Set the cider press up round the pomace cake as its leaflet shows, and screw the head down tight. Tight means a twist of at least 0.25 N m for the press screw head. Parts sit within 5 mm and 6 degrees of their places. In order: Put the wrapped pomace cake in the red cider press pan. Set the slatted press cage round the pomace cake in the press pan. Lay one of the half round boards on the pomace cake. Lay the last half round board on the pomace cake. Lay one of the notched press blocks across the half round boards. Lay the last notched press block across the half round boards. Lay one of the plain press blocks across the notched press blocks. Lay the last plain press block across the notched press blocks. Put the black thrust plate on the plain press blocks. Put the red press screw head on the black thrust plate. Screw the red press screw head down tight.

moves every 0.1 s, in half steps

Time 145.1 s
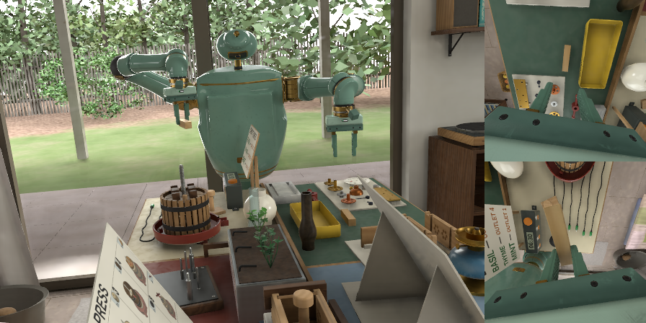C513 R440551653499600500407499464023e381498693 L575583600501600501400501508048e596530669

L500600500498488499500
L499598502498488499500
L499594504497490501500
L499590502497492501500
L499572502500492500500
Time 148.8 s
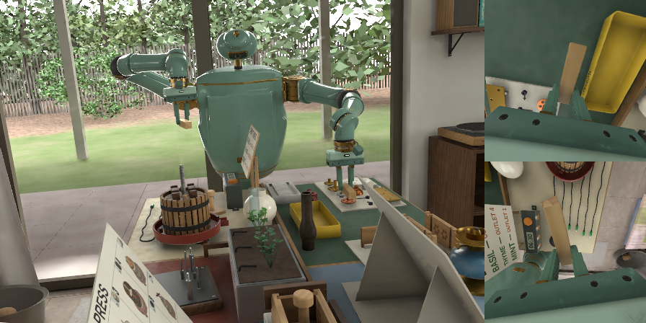C513 R440551653499600500407499464023e381498693 L575605600501600499400501494023e595542669

L500398500502492501500e504450500
L497394501500490500500
L495394507500490500500
L491396513502490501500
L484400524502490501500
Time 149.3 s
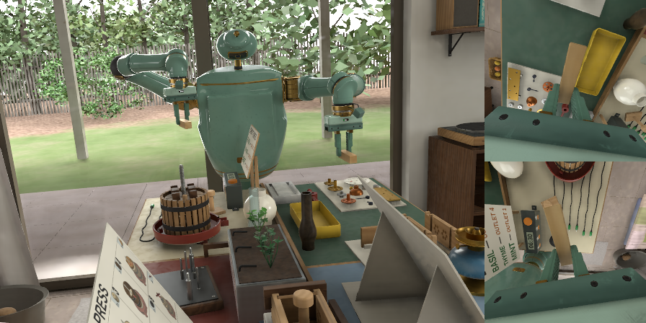C513 R440551653499600500407499464023e381498693 L574577601500600499401500485023e597528670

L474410539500490500500
L465422553500488500500
L456436564502488501500
L451450571504490501500
L446466578504490501500
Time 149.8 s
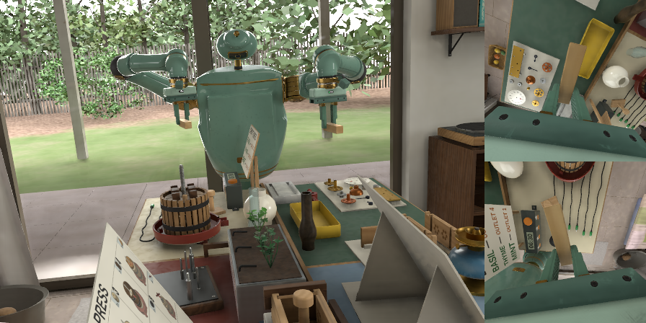C513 R440551653499600500407499464023e381498693 L564557615501600499403500475023e602516676

L443476581502490501500
L440480584502490501500
L440482584502492501500
L441486580502492501500
L445490575502492501500
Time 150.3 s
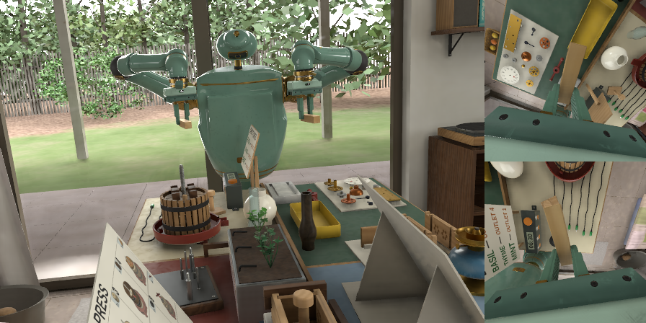C513 R440551653499600500407499464023e381498693 L550552635501600499405501468023e605508682

L455492560504494501500
L469494542502494501500
L482496523
hold
hold
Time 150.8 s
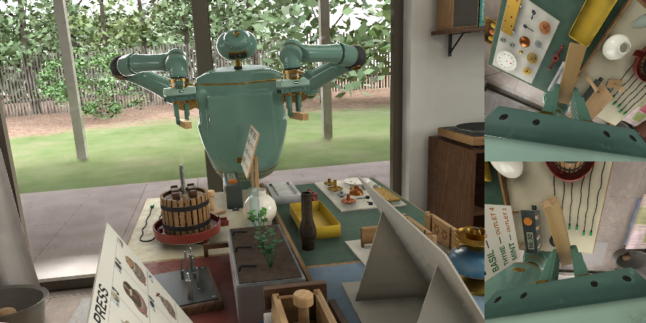C513 R440551653499600500407499464023e381498693 L541551647501600500407501463023e604504683

hold
B500499500
B498494500
B495487500
B493481500
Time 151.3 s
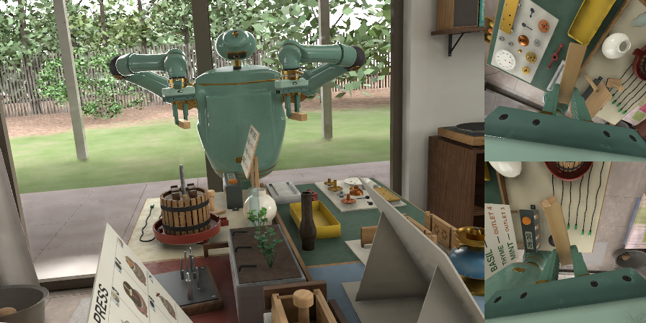C513 R438551654499600500407499464023e378498695 L539551648501600500407501463023e601504684

B491475500
B488469500
B486464500
B485460500
B484456500
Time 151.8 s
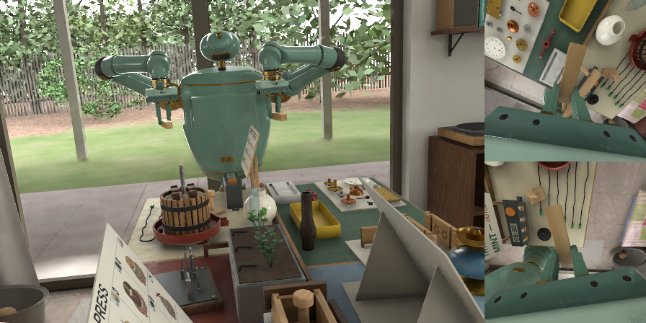C513 R420551661499600500407499464023e361498702 L521551656501600500407501463023e584504691

B483454500
B483453500
B483453500
B482453500
B483455500
